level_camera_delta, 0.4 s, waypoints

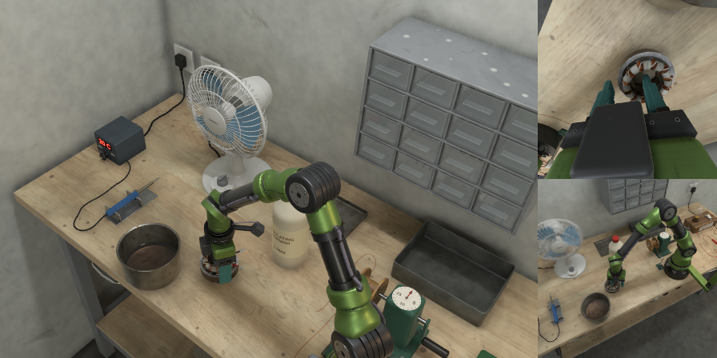R -101 1112 866, 0 100 0, -30 0 95, 51. Camera 1164, 1 69 73, 100 -1 0

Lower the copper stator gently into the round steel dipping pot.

R500522500500501500500
